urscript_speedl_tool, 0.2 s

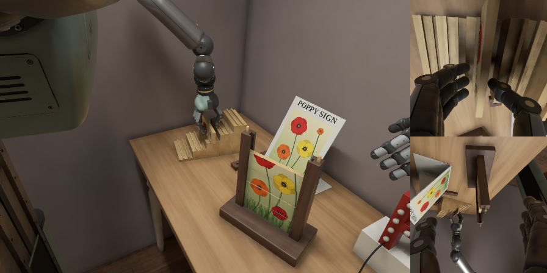R 351 269 414, -50 79 36, -58 0 -82, 126, tips 0 -75 145, 23 74 147, 0 74 147, -23 74 147. L 16 524 922, 8 100 2, 96 -8 26, 28, tips 0 24 145, 23 -22 147, 0 -22 147, -23 -22 147. Base. Camera 1399, 0 53 85, 100 0 0

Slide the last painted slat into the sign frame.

speedl(in_tool([0.000, 0.000, 0.000, 0.00, 0.00, 0.00]), a=5) # right
rq_move(0) # right
set_thumb([0.000, 0.000, 0.000]) # right
set_index([0.000, 0.000, 0.000]) # right
set_middle([0.000, 0.000, 0.000]) # right
set_ring([0.000, 0.000, 0.000]) # right
speedl(in_tool([0.000, 0.000, 0.000, 0.00, 0.00, 0.00]), a=5) # left
rq_move(206) # left
set_thumb([0.000, -0.020, 0.000]) # left
set_index([0.000, 0.020, -0.001]) # left
set_middle([0.000, 0.020, 0.000]) # left
set_ring([0.000, 0.020, 0.000]) # left
set_base([0.000, 0.000, 0.00])
